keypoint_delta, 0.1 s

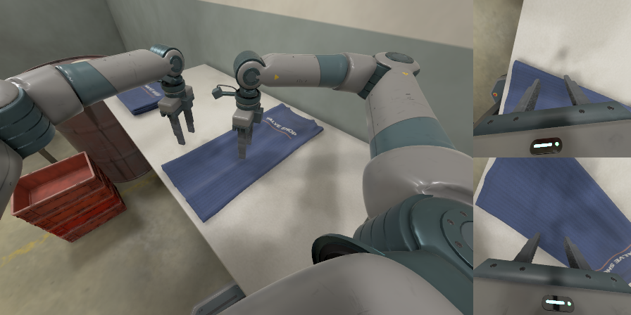R 30 429 442, 0 100 -1, 32 1 95, 62. L -187 431 512, -1 100 0, 31 0 95, 62. Base. Head -28 47. Camera 1346, 0 73 68, 100 0 0

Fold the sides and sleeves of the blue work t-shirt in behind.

R500500500 L500500500 B506507486
